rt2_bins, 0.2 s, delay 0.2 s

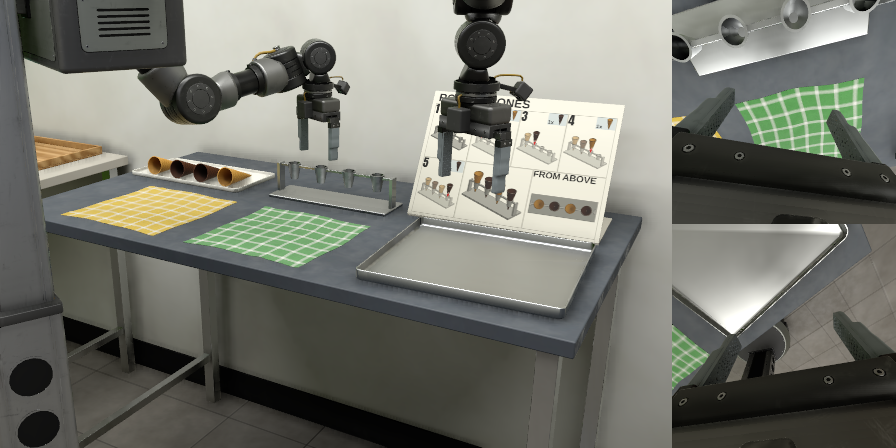R 529 -348 1067, 0 0 -100, 0 -100 0, 110. L 599 205 996, 0 0 -100, 0 -100 0, 110. Base. Camera -289 -1157 1369, 54 78 -32, 82 -57 0

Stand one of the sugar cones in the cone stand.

0 128 128 128 128 128 128 0 128 128 128 128 128 128 0 128 128 141
